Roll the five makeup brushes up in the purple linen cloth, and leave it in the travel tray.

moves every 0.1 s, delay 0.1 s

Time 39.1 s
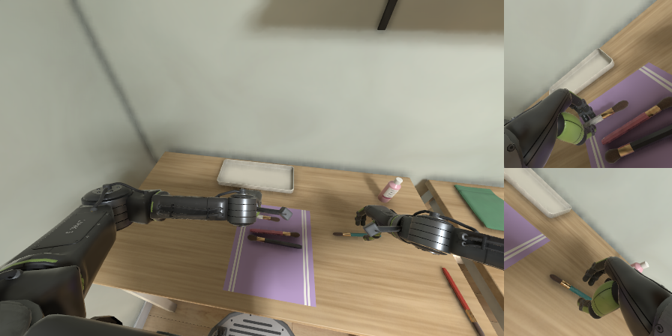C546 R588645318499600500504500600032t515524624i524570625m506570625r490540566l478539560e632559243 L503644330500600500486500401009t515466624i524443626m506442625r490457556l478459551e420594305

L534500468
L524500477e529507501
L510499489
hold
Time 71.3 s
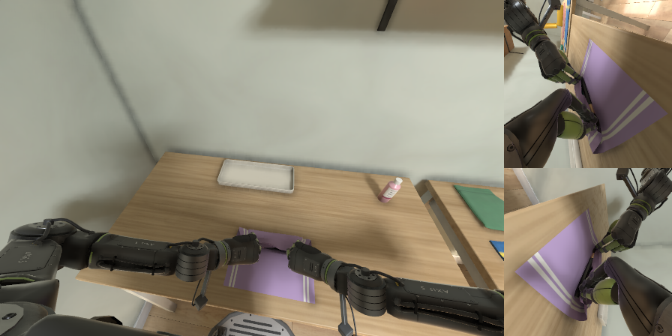C546 R536653303509577563401499516000t514541626i523548625m505550627r489543556l478542551e623588251 L497652309510576564401502513000t515460625i524452625m508450626r490457556l478458551e395598285

Rm500489494
hold
Rt502518494i497494497m500490495
Rt501516495i497495498m498491496
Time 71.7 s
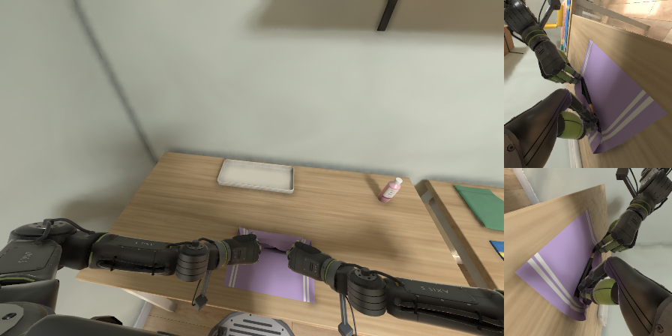C546 R536653303509577563401499516000t515541626i525547625m508551627r489543556l478542551e623588251 L497652309510576564401502513000t515460625i524452625m508450626r490457556l478458551e395598285

R500500500t501515495
hold
Rt502517494i497493497m499490495
Rt502519493m499489494
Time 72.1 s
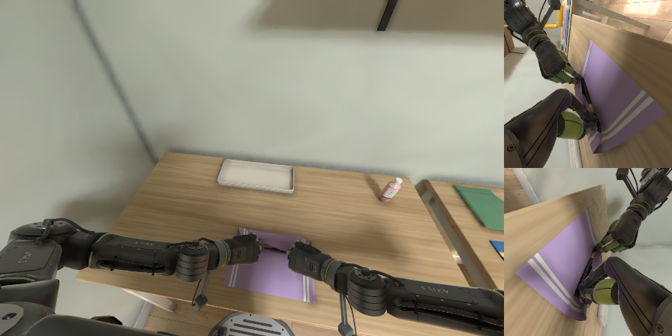C546 R536653303509577563401499516000t515541626i524548625m507550627r489543556l478542551e623588251 L497652309510576564401502513000t515460625i524452625m508450626r490457556l478458551e395598285

Rt502522492i497492496m498488493
Rt501520493i497492497m497489494
Rt501522492m496488494
Rt502524491i495491496m497487493
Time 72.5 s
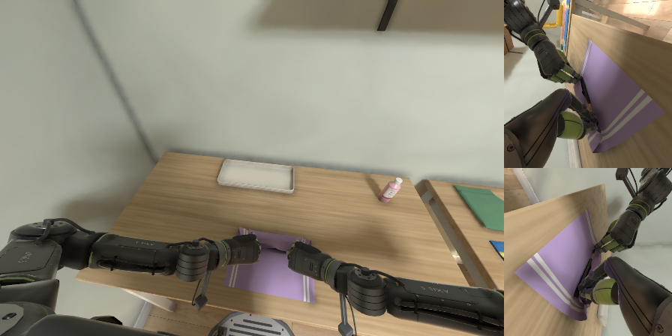C546 R536653303509577563401499516000t514541626i525547625m506550627r489543556l478542551e623588251 L497653309509576564401501513000t515460625i524452625m508450626r490457556l478458551e395598285

Rt502522492i496492497
Rt502514495i498495498m503492496
hold
hold
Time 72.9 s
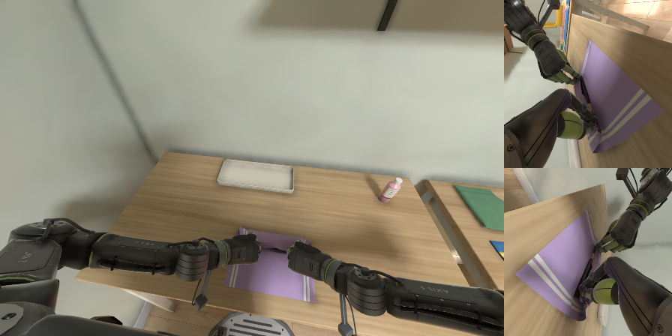C546 R536653303509577563401499516000t516542625i524547625m506550627r489543556l478542551e623588251 L496653309509576564401501513000t515460625i524452625m508450626r490457556l478458551e395598285

Rt501516495m499491495
Rt500518494i497493497m498490494
Rt501521492i496491496m498489493
Rt501522491i496490496m498488493
Rt501525490i496489495m498487492
